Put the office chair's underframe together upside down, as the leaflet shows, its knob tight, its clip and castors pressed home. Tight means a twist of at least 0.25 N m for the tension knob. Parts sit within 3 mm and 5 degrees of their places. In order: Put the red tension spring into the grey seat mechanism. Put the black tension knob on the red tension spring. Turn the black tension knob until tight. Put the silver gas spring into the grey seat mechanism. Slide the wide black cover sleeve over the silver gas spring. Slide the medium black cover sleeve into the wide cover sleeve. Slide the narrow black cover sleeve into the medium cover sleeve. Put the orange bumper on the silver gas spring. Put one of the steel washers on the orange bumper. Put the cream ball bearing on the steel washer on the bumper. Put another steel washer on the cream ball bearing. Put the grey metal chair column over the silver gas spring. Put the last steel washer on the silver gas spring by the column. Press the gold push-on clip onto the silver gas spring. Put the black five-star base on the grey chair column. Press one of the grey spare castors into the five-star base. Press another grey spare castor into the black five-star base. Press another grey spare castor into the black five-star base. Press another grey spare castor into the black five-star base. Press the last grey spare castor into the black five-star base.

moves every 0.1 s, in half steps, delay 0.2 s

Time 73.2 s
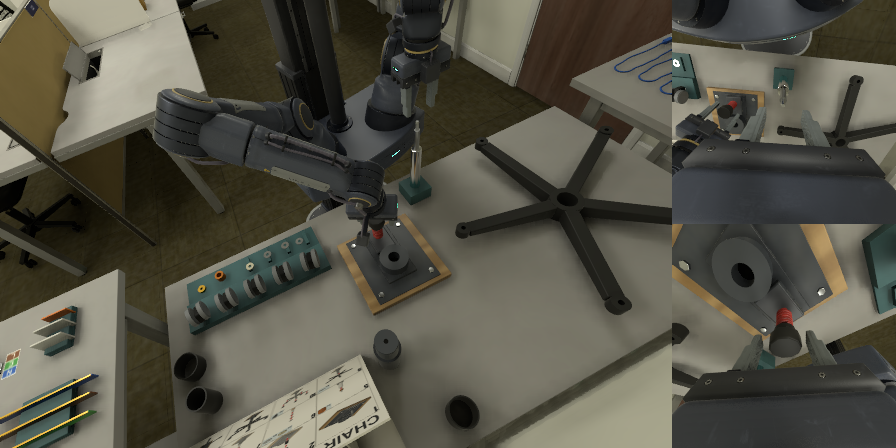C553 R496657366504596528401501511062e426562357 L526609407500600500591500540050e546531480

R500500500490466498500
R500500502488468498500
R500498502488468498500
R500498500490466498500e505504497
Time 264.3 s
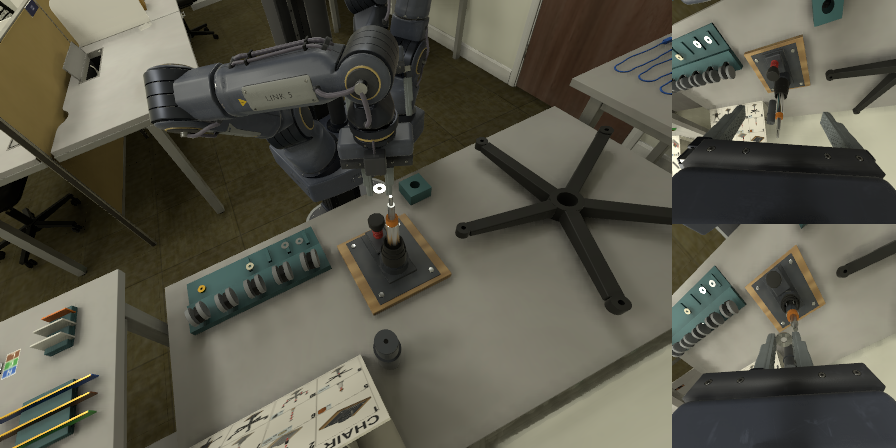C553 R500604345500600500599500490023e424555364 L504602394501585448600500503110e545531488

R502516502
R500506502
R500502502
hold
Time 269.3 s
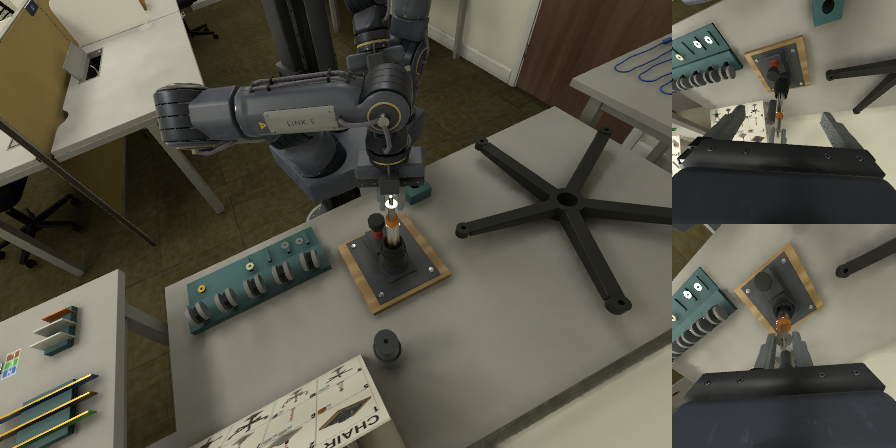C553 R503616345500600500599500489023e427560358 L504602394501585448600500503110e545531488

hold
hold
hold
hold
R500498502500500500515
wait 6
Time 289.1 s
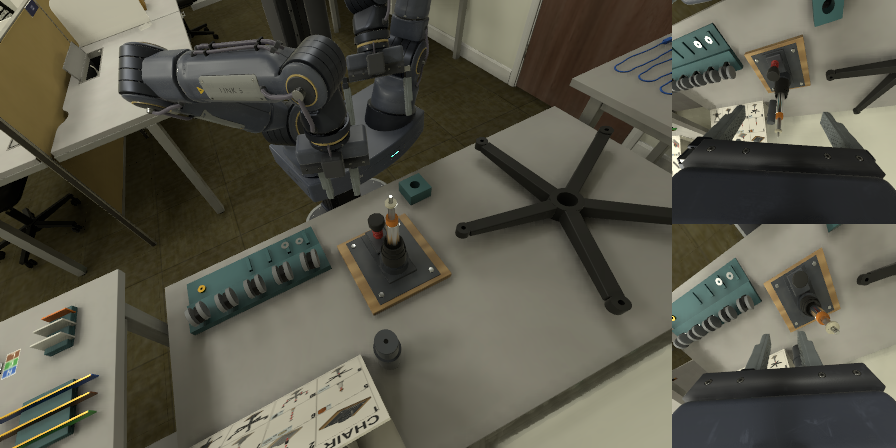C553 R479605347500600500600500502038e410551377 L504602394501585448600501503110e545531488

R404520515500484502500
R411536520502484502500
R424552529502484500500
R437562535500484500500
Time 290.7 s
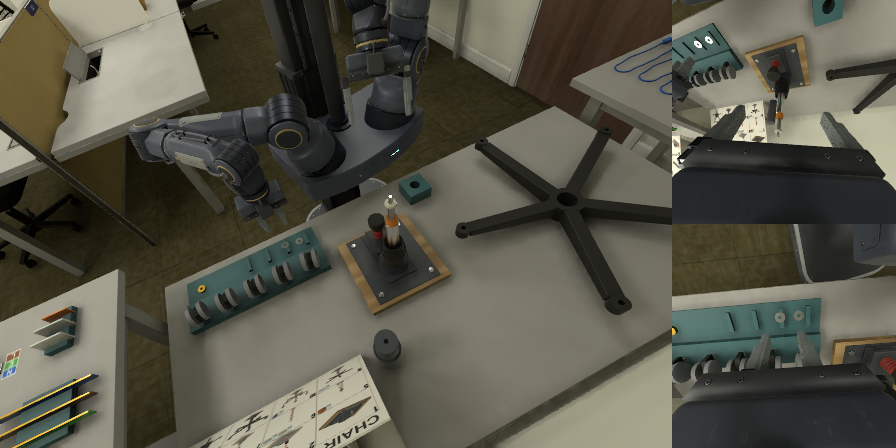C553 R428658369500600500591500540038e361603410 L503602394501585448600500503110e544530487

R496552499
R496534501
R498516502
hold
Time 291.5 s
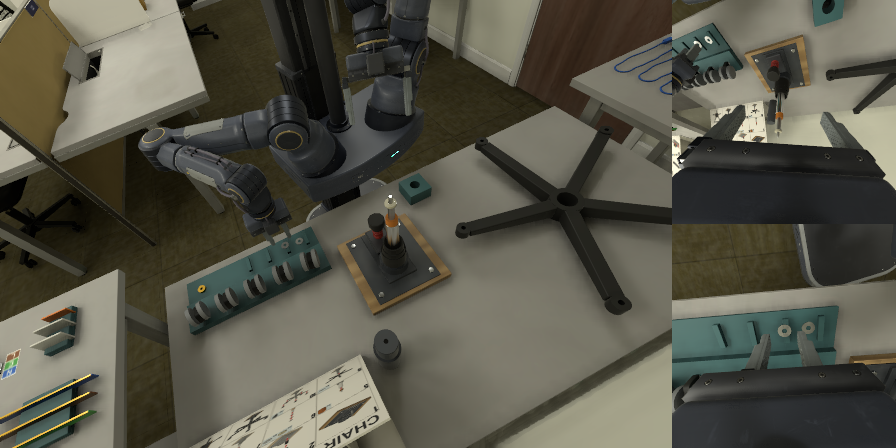C553 R427670369500600500592500540038e361611411 L503602394501585448600500503110e545532488

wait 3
R502504500
R502510500500500500503
R502516500
R502518502500500500497
R502520500e500520500
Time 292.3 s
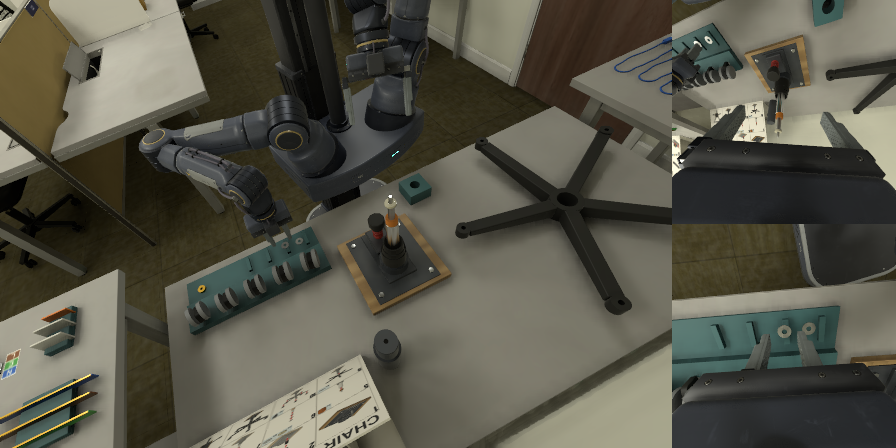C553 R427673369500600500592500540038e361612411 L503602394501585447600500503110e545532488

R502520500500500500497 Le500500500
R500518500
R500518502
R502516502
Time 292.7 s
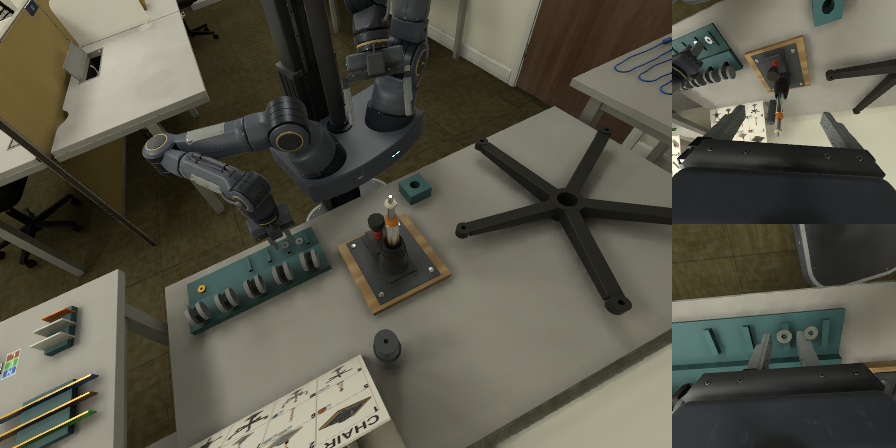C553 R427677369500600500592500540035e361615410 L503601394501585447600500503110e545531488

R502508500
R500504500498500500497
R500500500e500508502
Le500500500
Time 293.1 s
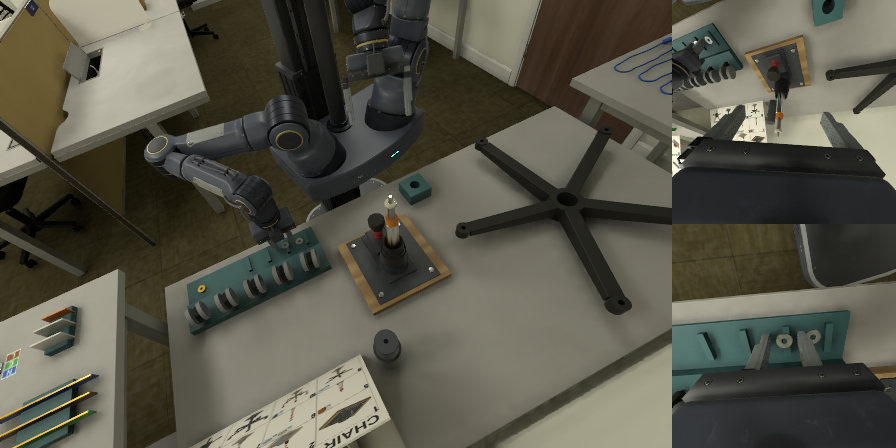C553 R427680369500600500592500540038e361617411 L503602394501585448600500503110e545532488

R502498502500500500508e500502498
Le498486498
Re500506498
hold
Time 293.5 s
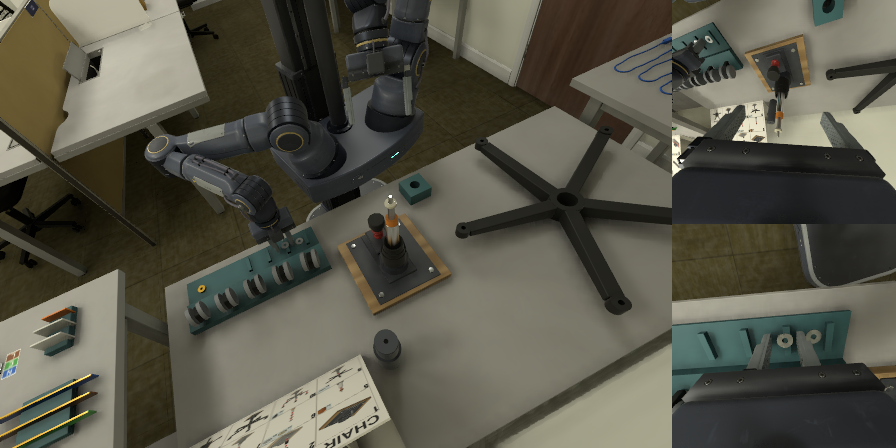C553 R427680369500600500592500540035e361617411 L503602394501585448600500503110e545533488

hold
hold
hold
hold
R502498500500500500503
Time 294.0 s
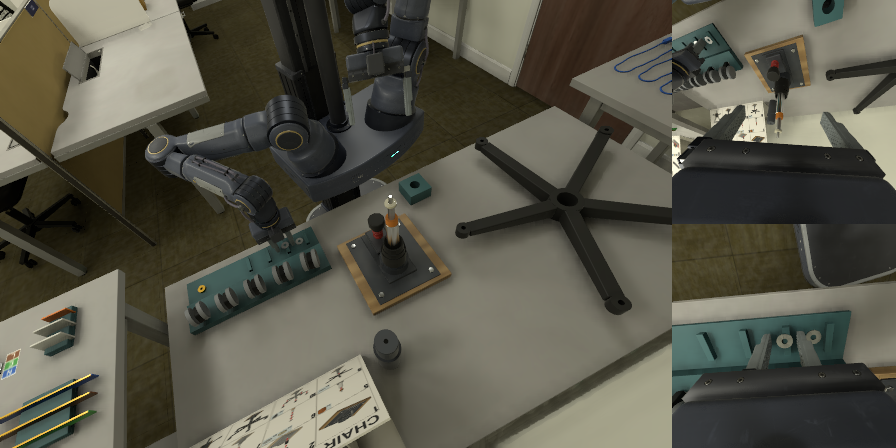C553 R427680369500600500592500540036e361617411 L503602394501585448600500503110e545532488

hold
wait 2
R500498502500500500497
hold
hold
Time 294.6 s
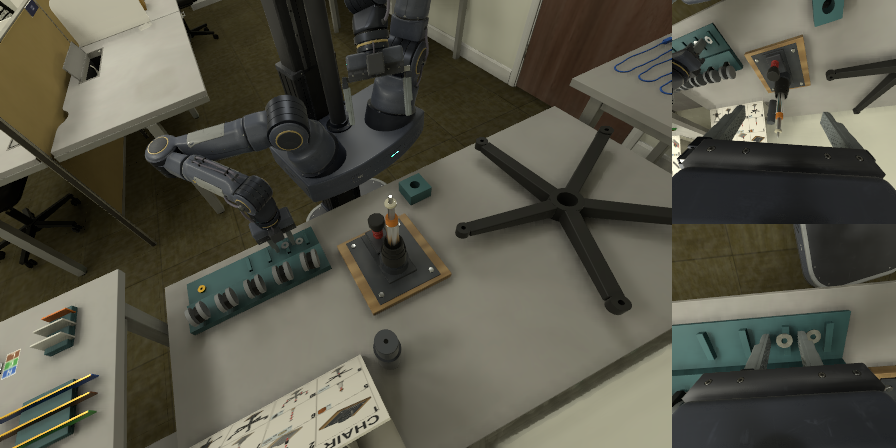C553 R427680369500600500592500540039e361617411 L503602394501585447600500503110e545532488

R502500500500500502496
R502500500500500502509
R502498502500500500497
R500498502
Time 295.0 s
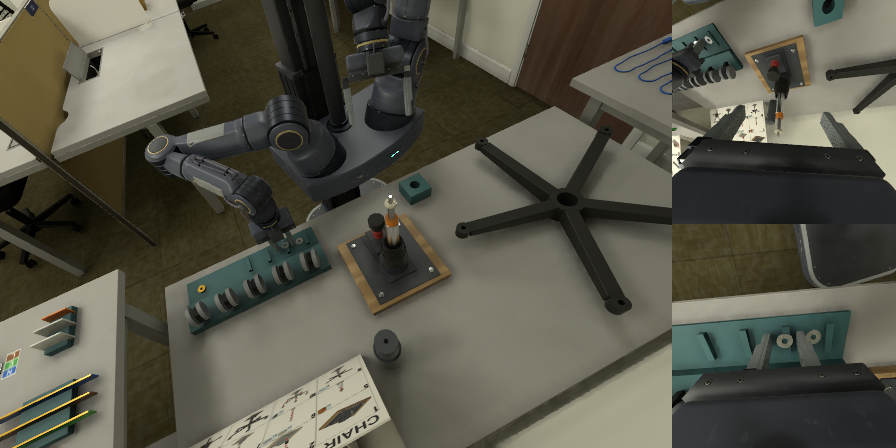C553 R427680369500600500592500540035e361617410 L503602394501585447600500503110e545532488

hold
R502500500500500500497
R502498500500500500497
hold
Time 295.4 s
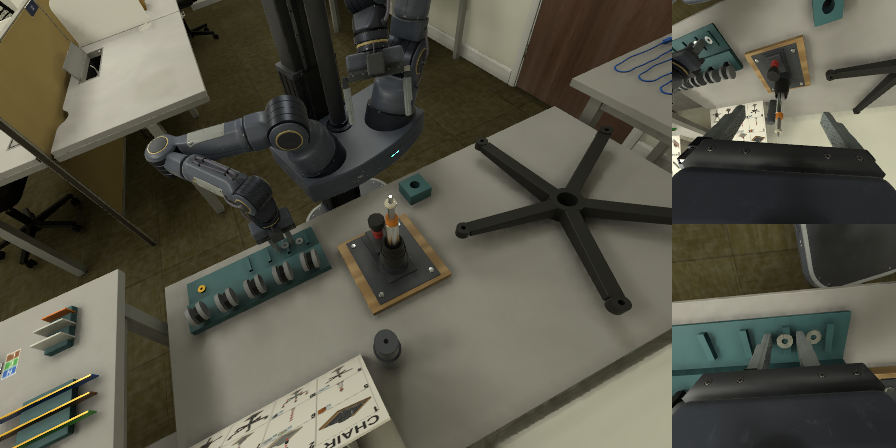C553 R427680369500600500592500540032e361617411 L503602394501585447600500503110e545532488

hold
R500500502500500500509
hold
R502498500500500500497
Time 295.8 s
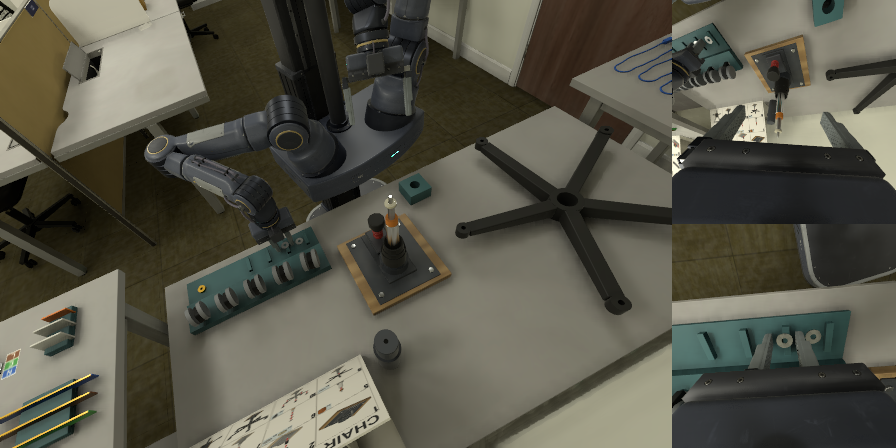C553 R427680369500600500592500540030e361617411 L503602394501585447600500503110e545532488

R502498500
hold
hold
R502498502500500500497
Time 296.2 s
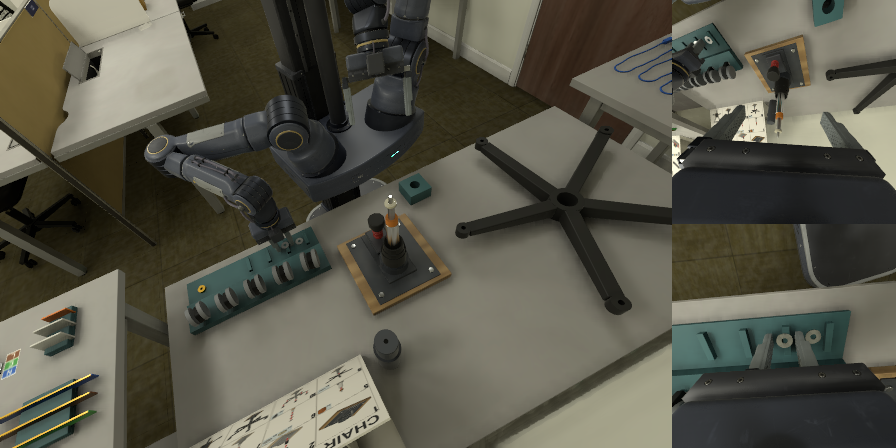C553 R427680369500600500592500540027e361617411 L503602394501585447600500503110e545532488

hold
R500500500500500500497
R500500500
hold
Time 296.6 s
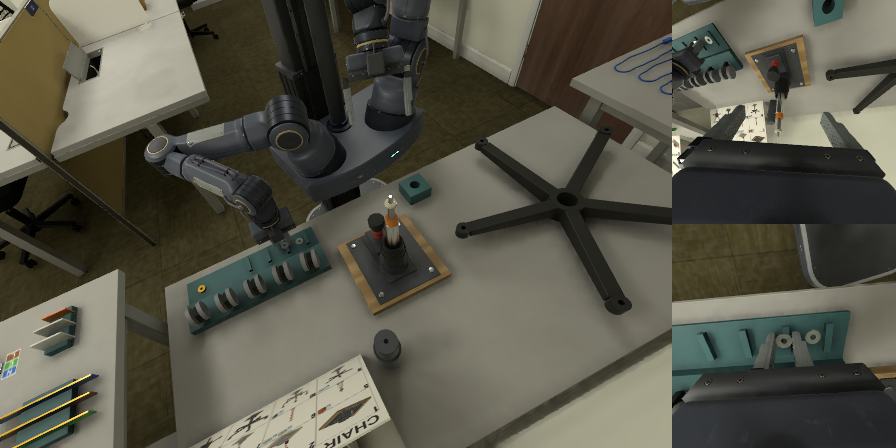C553 R427680369500600500592500540023e361617411 L503602394501585447600500503110e545532488

R502500502500500502496
R502500502500500502509
hold
hold
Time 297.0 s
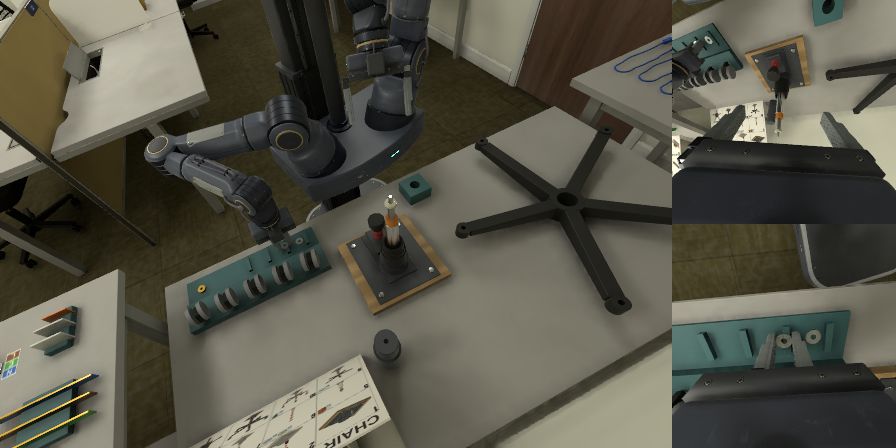C553 R427680369500600500592500540022e361617410 L503602394501585447600500503110e545531488

hold
hold
hold
hold
R500500500
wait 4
R502478500e500494502
R502454500 Le500500500
R504430501
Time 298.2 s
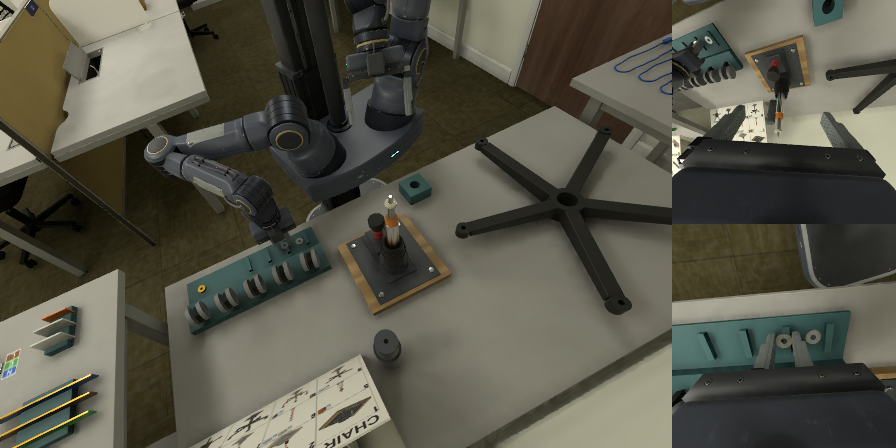C553 R427679369500600500592500540023e361616410 L503602394501585447600500503110e544530487

R508414501
R509402496500502500500
R512406490500504498500
R521412484500506498500e514446470
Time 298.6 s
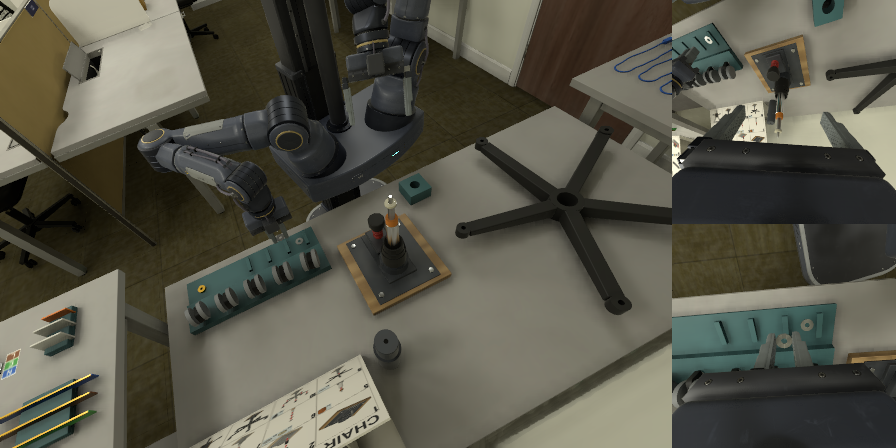C553 R428663368499600500592501540023e361605409 L503601394501585447600500503110e545532488

R533416477500510500500
R542424469500514500500
R547428464500516500500
R551428465500516500500
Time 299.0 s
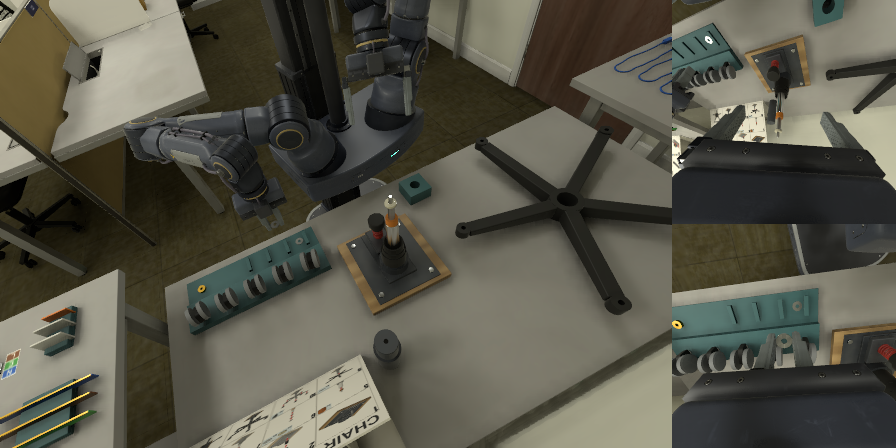C553 R433645364500600500594500535023e366592400 L503602394501585448600500503110e544531487

R551428465500516500500e544440449
R549432466500516500500
R551430465500516500500
R553428465500516500500
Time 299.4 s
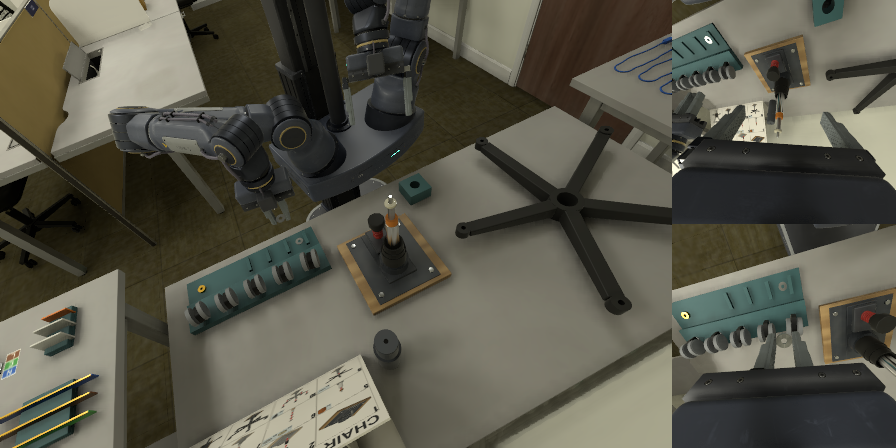C553 R442631357500600500597500524023e372581391 L504602394501585448600500503110e544531487

R555432467500516498500
R559434468498516498500
R560440470498514500500e562450475
R567448478498514500500
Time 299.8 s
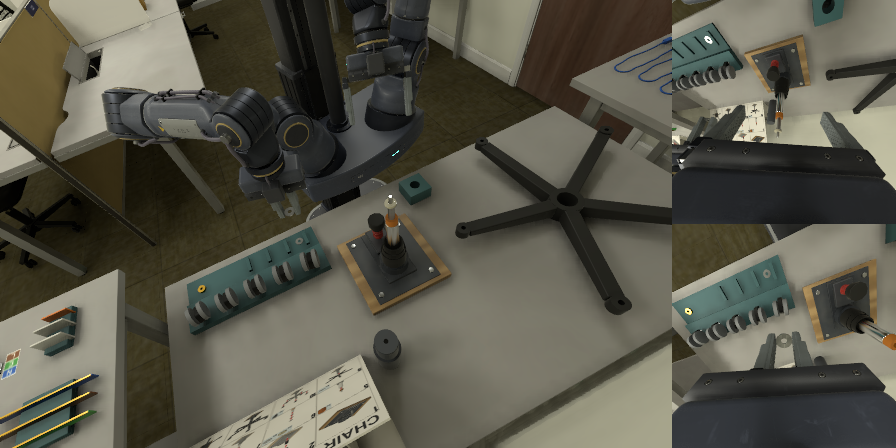C553 R454615348500600501599500511023e387565383 L504602394501585447600500503110e545531488

R572460487500512500500
R574474495500510500500
R579484500498510500500e563480469
R579494504498508500500
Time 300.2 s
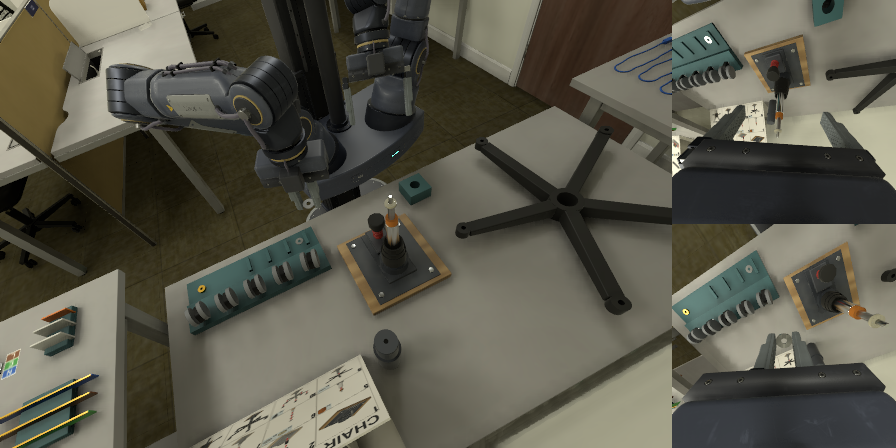C553 R469605343500600501600500501023e402555377 L504602394501585448600500503110e544531488

R578498506500506498500
R578496508500506498500
R575496512498508498500e558508460
R575498512498508500500
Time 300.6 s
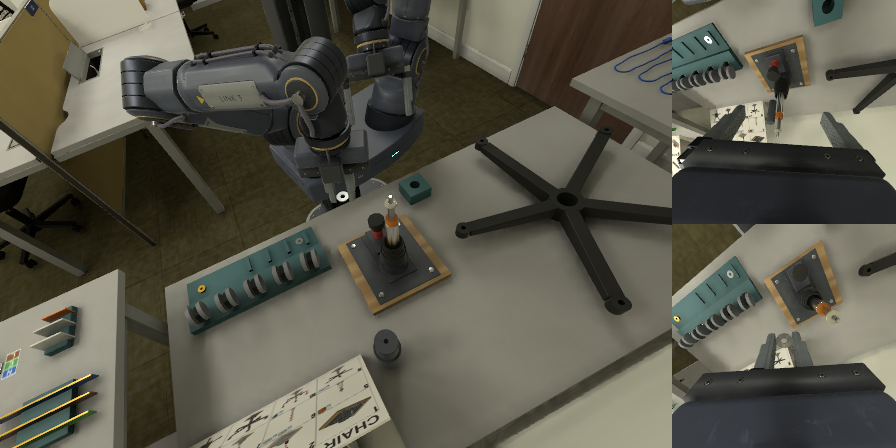C553 R486604343499600501600501495023e415554369 L504602394501585448600500503110e545531488

R570502509500506500500
R548514507
R525526507498502498500
R509524506
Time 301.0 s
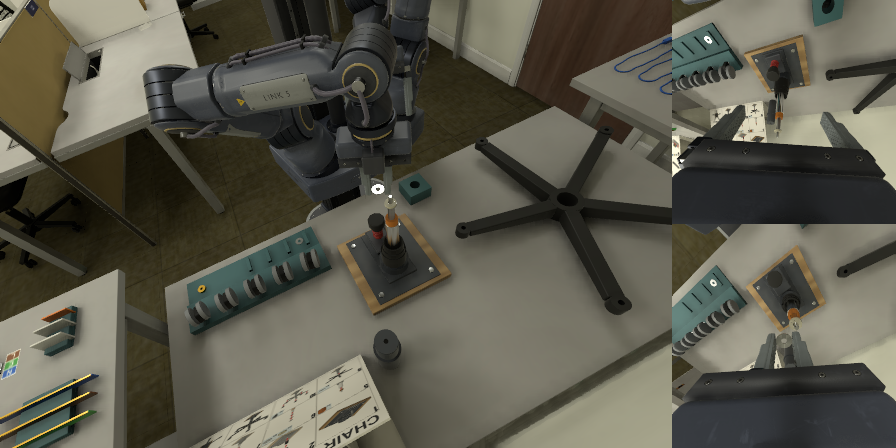C553 R501604345499600501600501490023e427556362 L504602394501585448600500503110e545531488

R503516505
hold
hold
hold
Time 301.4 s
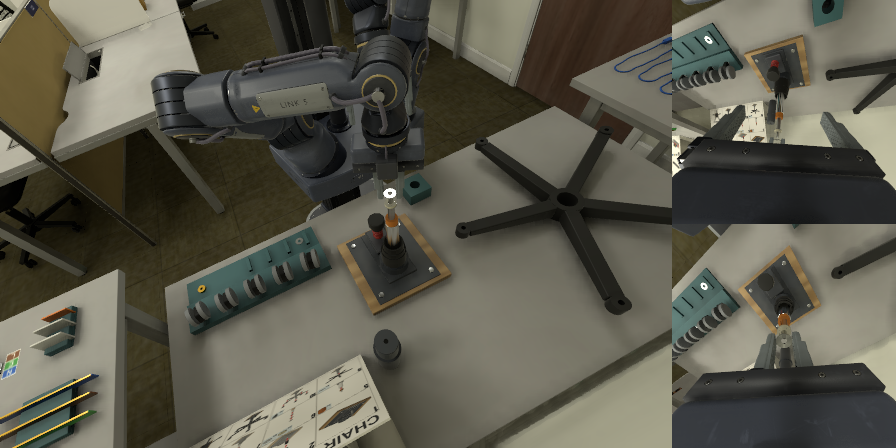C553 R503609345500600500599500489023e427557361 L504602394501585448600500503110e545531488

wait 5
R500502502
hold
R500504502e501508492
R500504502
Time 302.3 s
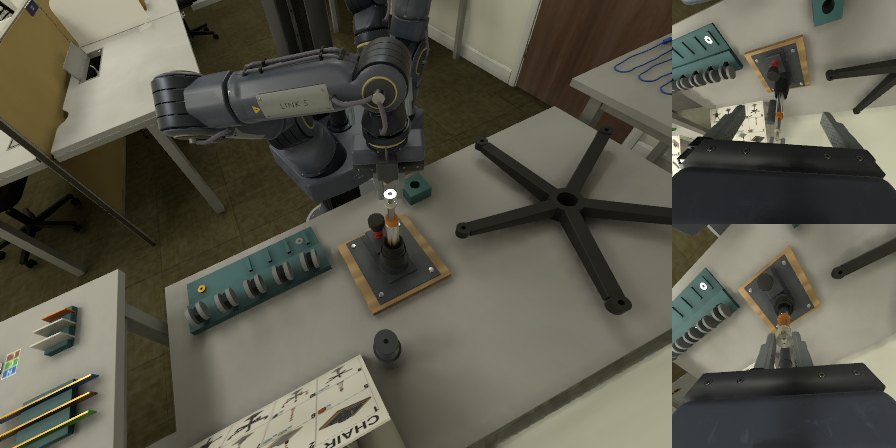C553 R503609345500600500599500489023e427557361 L504602394501585448600500503110e545531488

R500504502
hold
R500502502
R500504502
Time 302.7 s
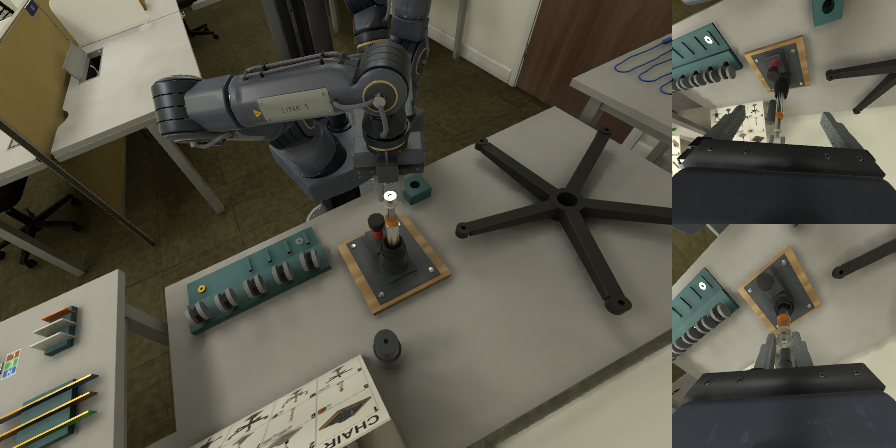C553 R503610345500600500599500489023e427558360 L504602394501585448600500503110e545531488

R500506502
R499506504
hold
R500500502
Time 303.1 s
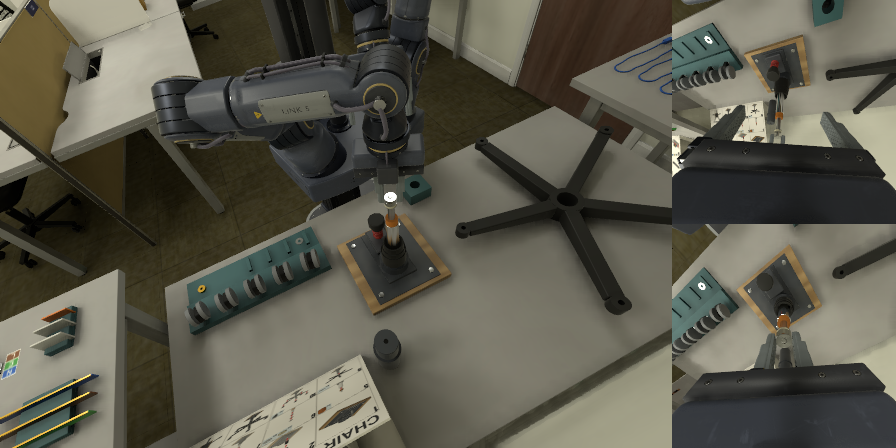C553 R503611345500600500599500489023e427558360 L504602394501585448600500503110e545531488

hold
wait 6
R500502502
R500506502
R500508502
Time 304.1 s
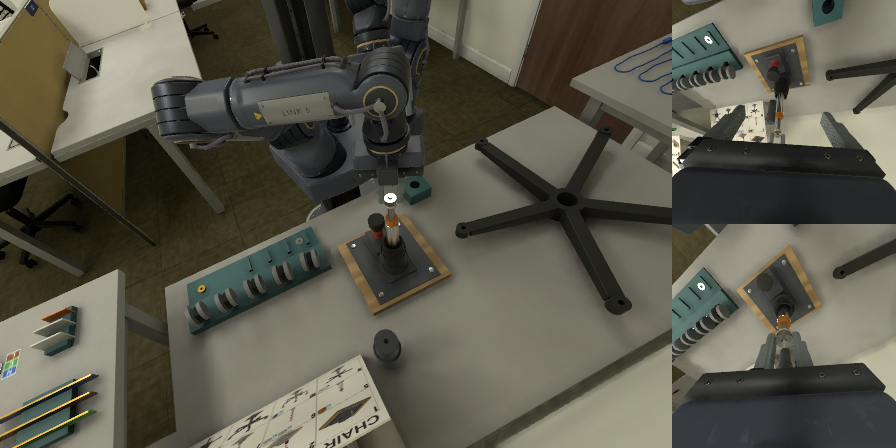C553 R503612345500600500599500489023e427558360 L504602394501585448600500503110e545531488

R500510502
R500508502
R502504502
R502504502
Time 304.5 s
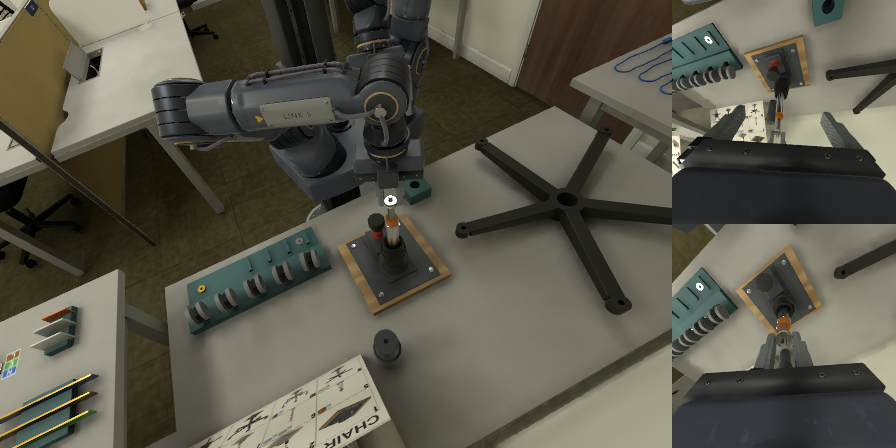C553 R503614345500600500599500489023e426559360 L504602394501585448600500503110e545531488

hold
hold
R500504502500500500517
hold
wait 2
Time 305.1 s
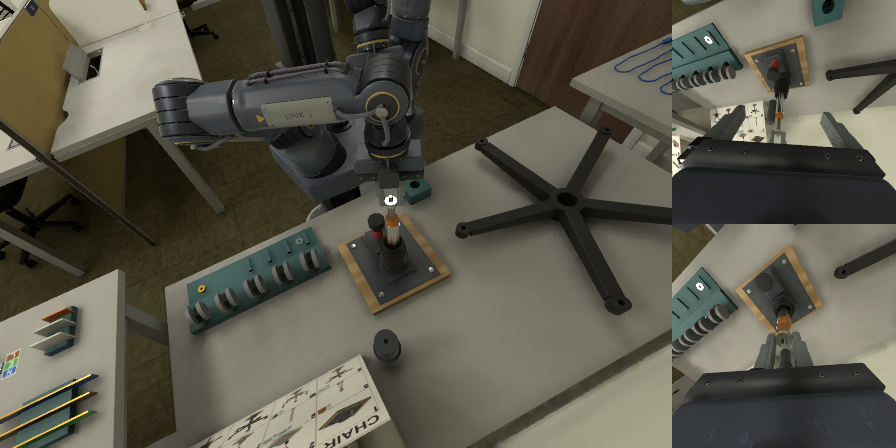C553 R503614345500600500599500489023e427559360 L504602394501585448600500503110e545531488

hold
hold
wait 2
R498480502
R497458495500500500506
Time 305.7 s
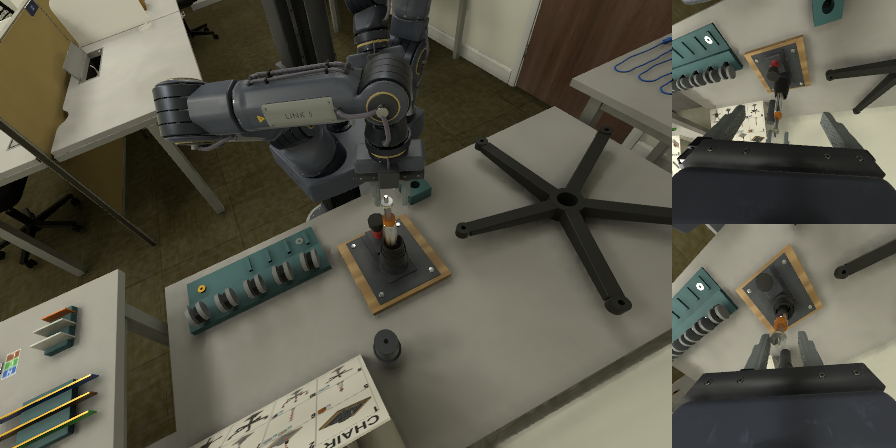C553 R504614345500600500599500489040e427559359 L504602394501585448600500503110e545531488

R494450475e504498501
R489456447500500500514
R485476424
R484494410500500500522
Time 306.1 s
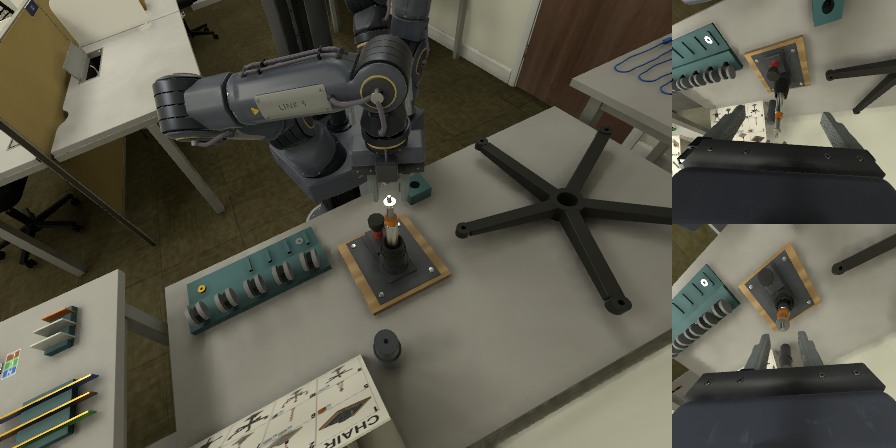C553 R502605339500600500599500489040e428558360 L504602394501585447600500503110e545532488

R482504407e513530472
R484506410498500500508
R484512410
R486520412
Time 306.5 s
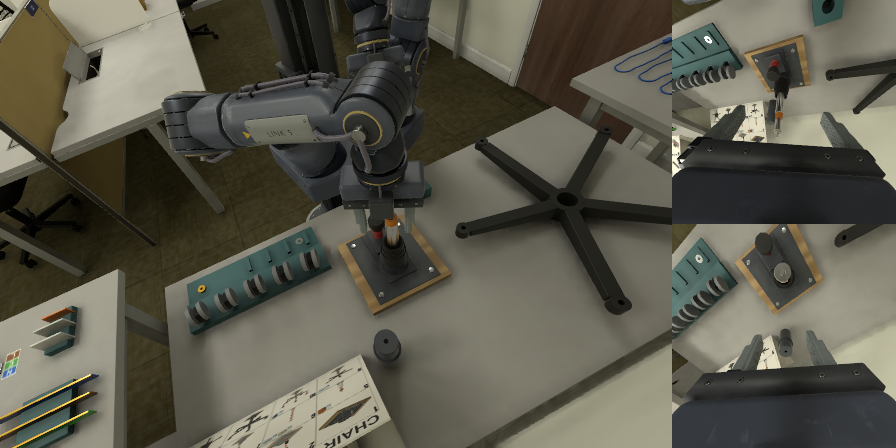C553 R498605319500600501599500489070e431564355 L504602394501585448600500503110e545531488

R487536428
R492552446
R493564458
R496568465
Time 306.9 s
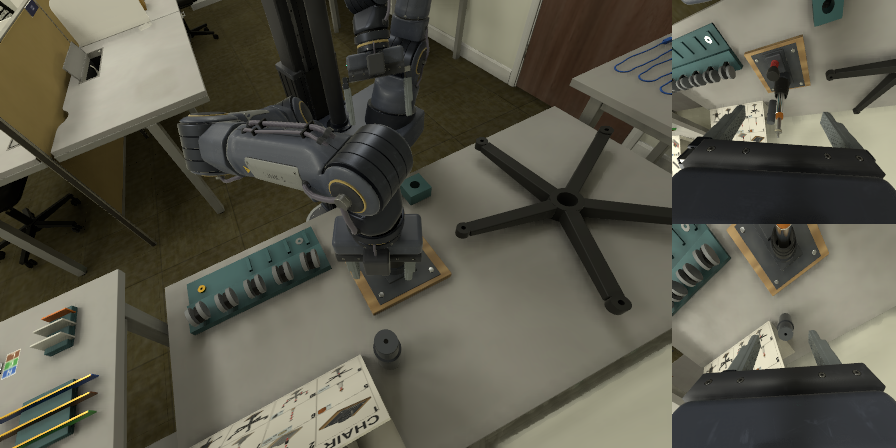C553 R496611305500600501599500489070e434568351 L504602394501585448600500503110e545531488

R496568467
R496570467
R496570467
R499564471e506542481
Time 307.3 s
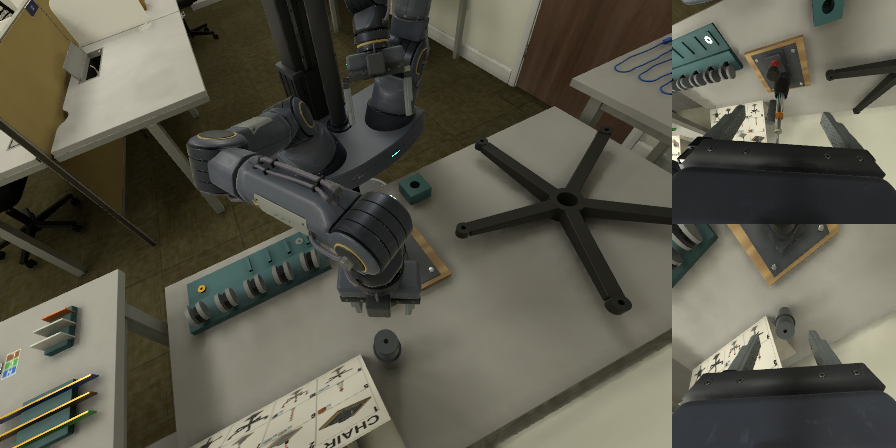C553 R494628295500600500599500489070e435577346 L504602394501585448600500503110e545531488

R498548477
R499528486
R499512494
hold
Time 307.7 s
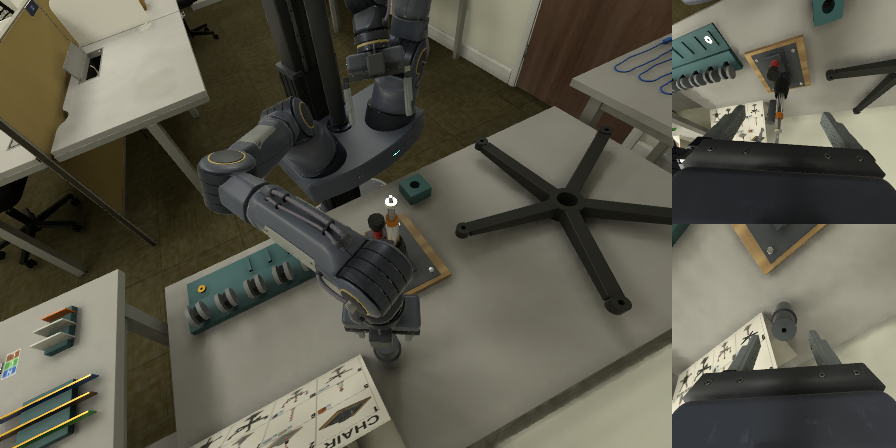C553 R494639290500600500599500489070e436583343 L504602394501585448600500503110e545531488

hold
hold
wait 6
R500508502500500500503
R500518502500500500497
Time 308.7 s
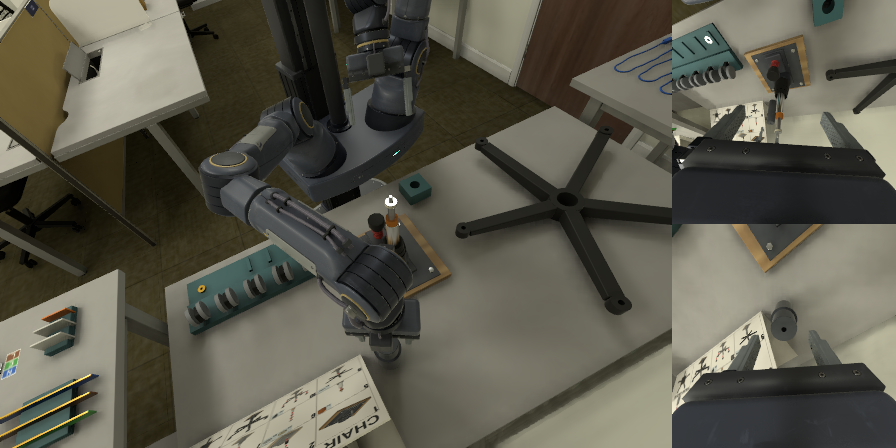C553 R494639289500600500599500489070e436584343 L504602394501585448600500503110e545531488

R500532502
R502538502
R502542500500500500497
R500542500
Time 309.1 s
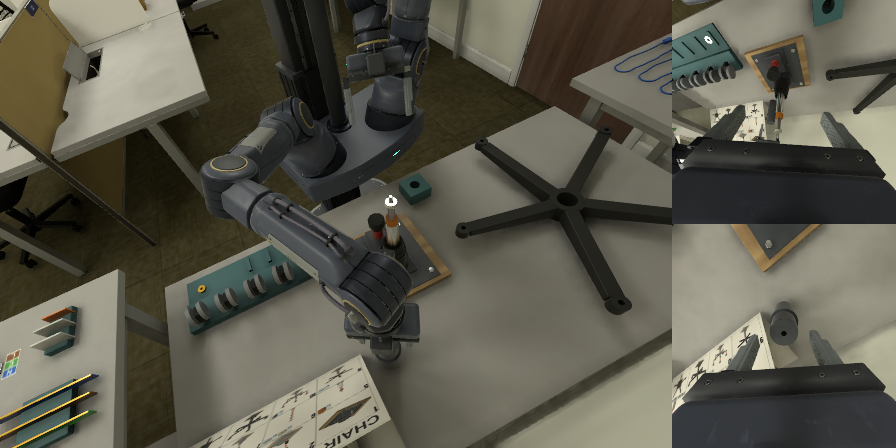C553 R494646289500600500599500489073e436586342 L504602394501585448600500503110e545531488

R500540502500500500497
R500538502500500500497e495524493
R500528502
R500518502
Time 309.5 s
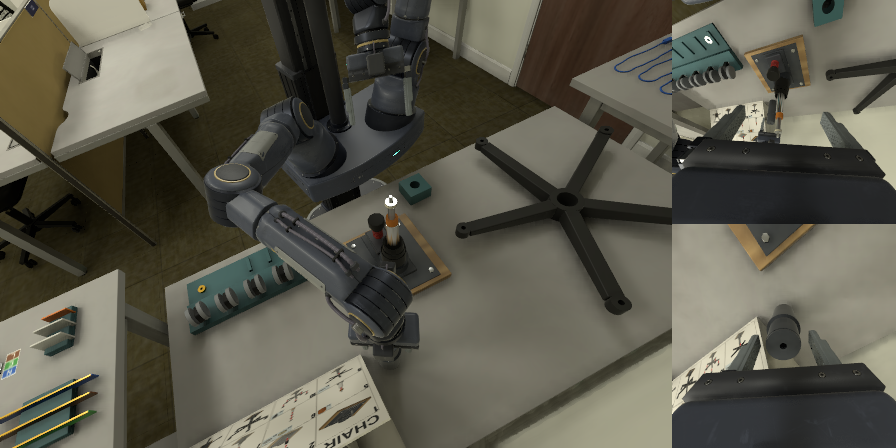C553 R494655289500600500599500489070e435590340 L504602394501585448600500503110e545531488

R502508502500500500497
hold
hold
R500498502498500500496
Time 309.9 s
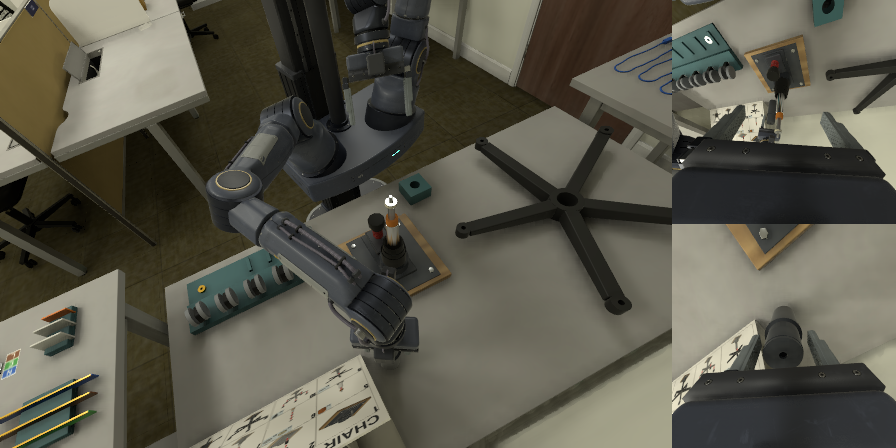C553 R494658289500600501599500489067e435592340 L504602394501585448600500503110e544531488

R500498502498500500509
R500496502500500500497
hold
hold
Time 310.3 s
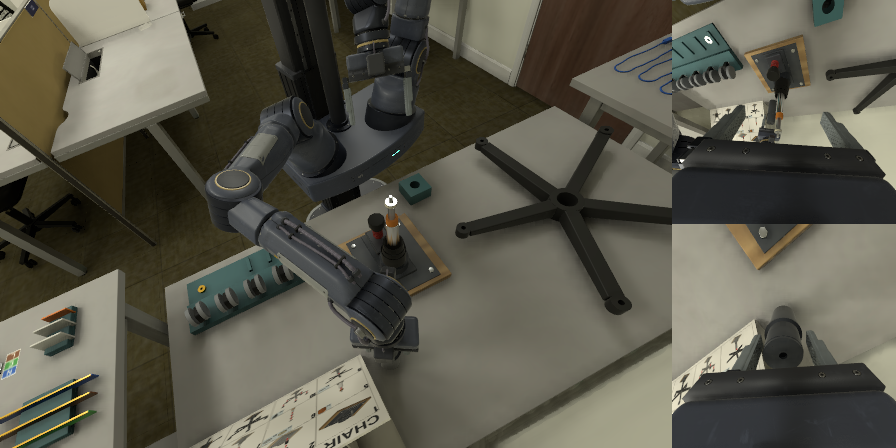C553 R494658289500600500599500489063e435592340 L504602394501585448600500503110e544531488

R500498502500500500496
R500498502500500500497
hold
hold
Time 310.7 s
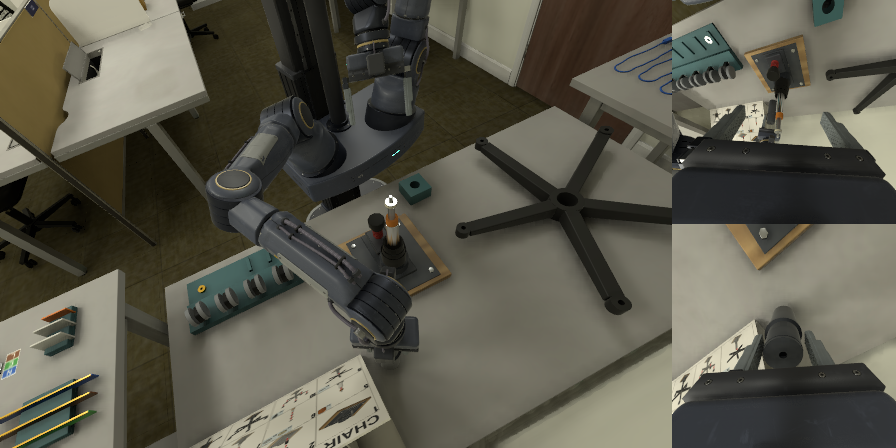C553 R494658289500600501599500489059e435592340 L504602394501585448600500503110e544531488

hold
hold
R500498502498500500497
hold
R500498502500500500494
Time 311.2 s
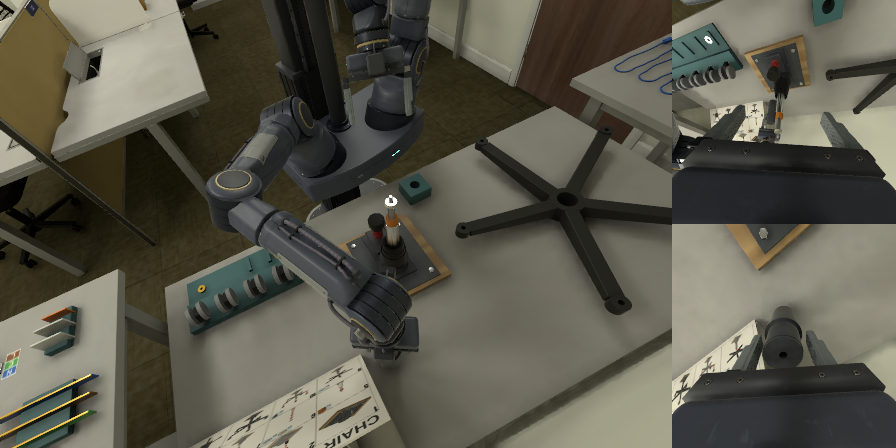C553 R494658289500600500599500489063e435592340 L504602394501585448600500503110e544531488

R502498502500500500494
R501498504500500500494
R499498504500500500494
R500498502500500500494
